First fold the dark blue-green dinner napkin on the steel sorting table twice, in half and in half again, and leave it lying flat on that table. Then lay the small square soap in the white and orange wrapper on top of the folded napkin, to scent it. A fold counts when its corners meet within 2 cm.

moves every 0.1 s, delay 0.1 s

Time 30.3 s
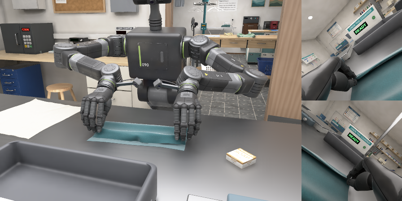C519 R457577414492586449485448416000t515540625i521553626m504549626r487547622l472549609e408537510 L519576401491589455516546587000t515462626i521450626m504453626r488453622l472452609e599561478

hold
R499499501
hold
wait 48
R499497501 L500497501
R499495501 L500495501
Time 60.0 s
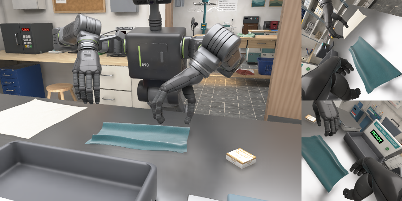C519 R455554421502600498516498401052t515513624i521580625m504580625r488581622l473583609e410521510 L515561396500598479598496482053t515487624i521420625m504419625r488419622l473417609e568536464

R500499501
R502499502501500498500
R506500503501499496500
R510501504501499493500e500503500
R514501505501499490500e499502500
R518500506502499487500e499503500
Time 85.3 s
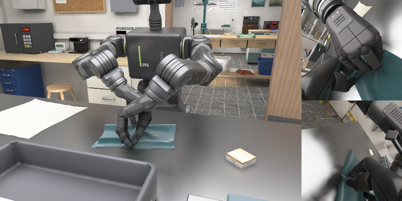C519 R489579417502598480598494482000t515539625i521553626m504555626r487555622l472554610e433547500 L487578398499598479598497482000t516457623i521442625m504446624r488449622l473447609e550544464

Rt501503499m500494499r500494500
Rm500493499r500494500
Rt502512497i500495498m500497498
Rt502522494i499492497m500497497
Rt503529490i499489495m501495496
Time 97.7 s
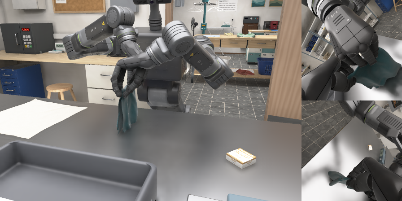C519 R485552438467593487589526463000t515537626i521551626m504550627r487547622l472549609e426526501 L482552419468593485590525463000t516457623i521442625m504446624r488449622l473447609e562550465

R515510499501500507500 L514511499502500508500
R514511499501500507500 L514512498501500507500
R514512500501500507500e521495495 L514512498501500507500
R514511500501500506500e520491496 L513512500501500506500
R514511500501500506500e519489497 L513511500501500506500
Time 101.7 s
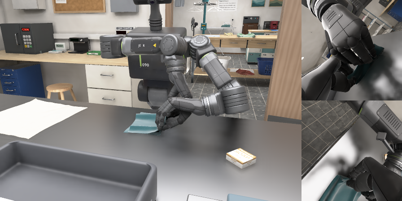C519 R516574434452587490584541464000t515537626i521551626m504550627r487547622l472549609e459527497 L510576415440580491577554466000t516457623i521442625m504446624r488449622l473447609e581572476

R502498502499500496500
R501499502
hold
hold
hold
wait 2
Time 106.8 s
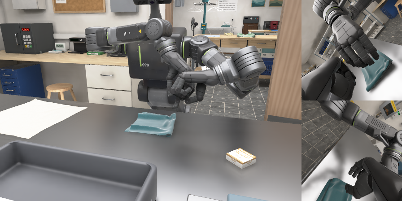C519 R521559436481597484592512462027t515526624i521568626m504567625r487569622l472571610e446520498 L520559415454588488585539464000t523455582i517450625m506456575r490460568l478461560e587559472

Rt500478502i497524501m501481478r501479485l503486495 Lt499501498i500501500r500500499
Rt500468500i495528499m502480463r502474467l506472480 Li500501500
Rt500473497i495525496m502488461r503480455l506473463 Lt499500499
Rt500484497m501496474r501494466l502485460
Rm500499489r500500481l501498474
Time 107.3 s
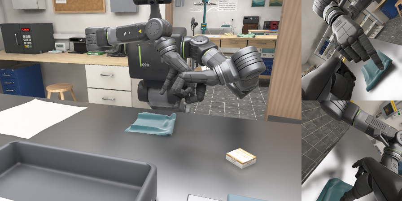C519 R521559436481597484592512462067t515492624i516602625m506545582r490539578l478538578e446520498 L520559415454588488585539464000t521456580i518453624m506456575r490460567l477461560e587559472

Rt500497499m500499495l500501489
Rl500501497
Rr500500499l501500499
Rl501500499
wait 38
R497498502500502499500t500507502i500492502
R495498503500504498500t500513502i500487502
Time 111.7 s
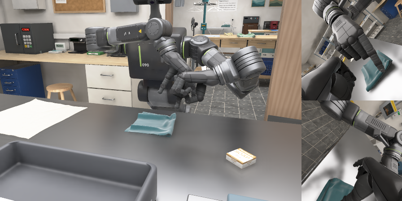C519 R521559436481597484592512462072t515488623i515605624m506544574r490540566l479539560e446520498 L520559415454588488585539464000t521456580i518453624m506456575r490460567l477461560e587559472

R491499504500508497500t500516501i500484501
R487500504501511496500t500511500i500488500
R484500506501514495500t500509500i500489500
R482501506501516494500t500511500i500488500
R482502507501518494500t500512500i500488500e478497505 L500499504
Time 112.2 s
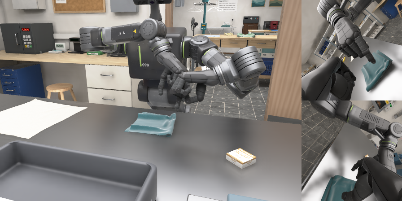C519 R516559437484598488585508448044t515506625i515585626m506544574r490540566l479539560e439520499 L520559415454588488585539464000t521456580i518453624m506456575r490460567l477461560e587559472

R482503507502518494500t500509500i500488500e480497506 L500499506500499500500
R482503506502518494500t500509500i500494500e480498507 L501500511500498500500
R482502506501518493500t500509500i500494500 L502500515500497500500
R483504506501518494500t500500499i500496499 L502504519500497500500
R483504505501518494500t501506498i501488498m500500499r500500498l500500499 L501503520500497500500
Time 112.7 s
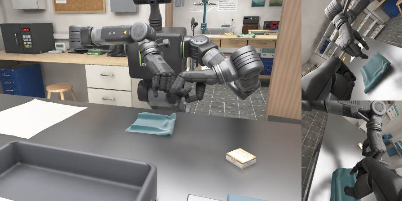C519 R506561441493600494565500424020t515522625i515570626m506543574r490540566l479539560e428518502 L521559419455588487586539467000t521456580i518453624m506456575r490460567l477461560e591562474

R483504505502517494500t500504500i500499500m500500501r500500499l500500499 L500504520501496500500
R482505505502517493500t500507499i500496499m500500499 L499504520501496500500
R483506505501518493500t499499501i499504501m500500501r500500501l500500501 L498504520501496500500
R484508506501518494500t500500501 L497504519500496500500
R484508506502518494500t500499501e489502505 L497505518500496500500
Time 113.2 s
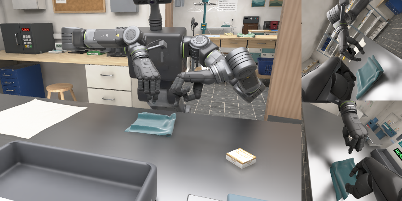C519 R496565444505600497534496406013t515527624i515565625m506543574r490540566l478539559e418521505 L521562430456588484588539474000t521456580i518453624m506456575r490460566l477461560e601568483

R484509505502517494500 L496506517501496500500
R485510505501517494500 L495506518501496500500
R486510505501517494500 L493506517500496500500
R488509505501516495500 L492506518500496500500
R489509504501513496500 L491506518501496500500
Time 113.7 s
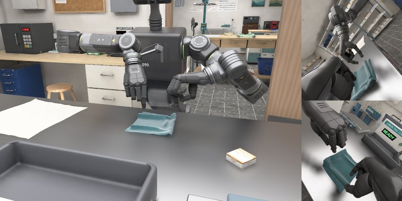C519 R490570446514599497506496400014t515526625i515566626m506543574r490540566l478539560e413523507 L519565437457589482590539480000t521456580i518453624m506456575r490460566l477461560e605571487

R492506503501509497500 L491507517501496499500
R495504502501506498500 L490508517500496499500
R497501502 L488508517500496500500
L487508517501496500500
L488507514501497500500
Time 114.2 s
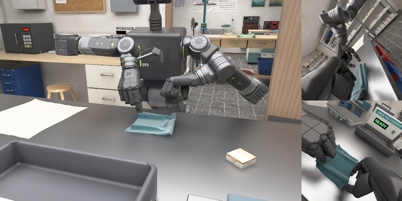C519 R486574448519598496490498401014t515526625i515566626m506543574r490540566l478539560e411525508 L513570446460589479591539488000t521456580i518453624m506456575r490460566l477461560e609574492

L489506511500497500500
L491504508
L494502506500499500500
L497501504
hold
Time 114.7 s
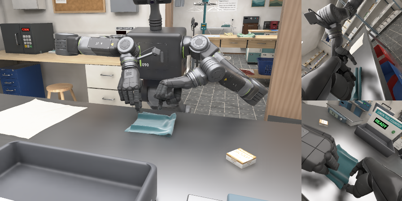C519 R486574448518598496490498400014t515526625i515566626m506543574r490540566l478539560e411525508 L509573451461589478592539492000t521456580i518453624m506456575r490460566l477461560e608575493

hold
hold
R499501501499500500500 L498500501
R499503501497500500500 L497501500
R499505502496500500500 L496503500
R499504502495500500500e498501501 L496503500
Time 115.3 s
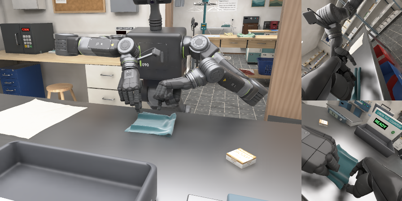C519 R486575448518598494490496401014t515526625i515566626m506543574r490540566l478539560e411526509 L508574450461589479592539492000t521456580i518453624m506456575r490460566l477461560e608576493

R499504502495500500500 L497504500
R500505502495500501500 L498504500
R501506502 L499505501
R501505501498500500500 L500505501
R500503501 L500505501
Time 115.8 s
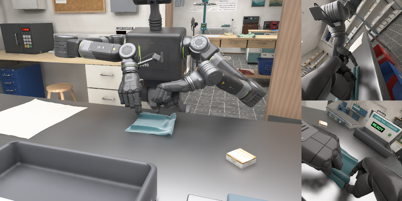C519 R486578448517598487490489401014t515526625i515566626m506543574r490540566l478539560e410527509 L507577450461589479592539492000t521456580i518453624m506456575r490460566l477461560e607577493

R499503501 L499503501
hold
hold
hold
L500500501
hold
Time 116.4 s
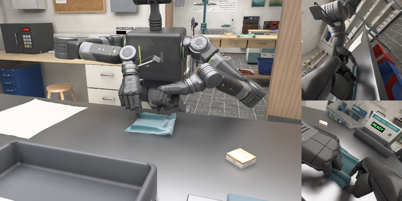C519 R486579448518598486490488401014t515526625i515566626m506543574r490540566l478539560e410529509 L507578450461589478592539492000t521456580i518453624m506456575r490460566l477461560e607578494

L499501501
L499501501
L499501501
L499500500
L499501500
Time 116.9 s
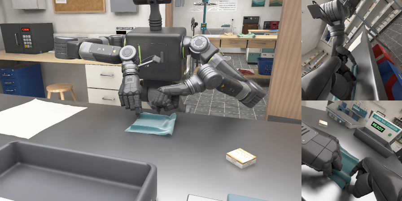C519 R486579448518598487490488401014t515526625i515566626m506543574r490540566l478539560e410529509 L507579450461589478592539492000t521456580i518453624m506456575r490460566l477461560e607578494

hold
L499501501
hold
Li499498501
hold
hold
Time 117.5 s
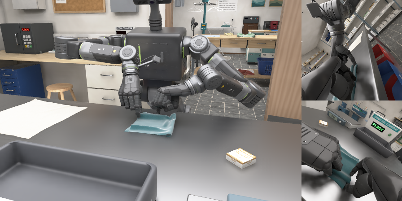C519 R486579448518598486490488401014t515526625i515566626m506543574r490540566l478539560e410529509 L507580450460589478592539492000t521456580i517453624m506456575r490460566l477461560e607578494

L499501501
R500501501
R501502501 Li500501500
R501503501 Li499500500
R501503501 Li499500500
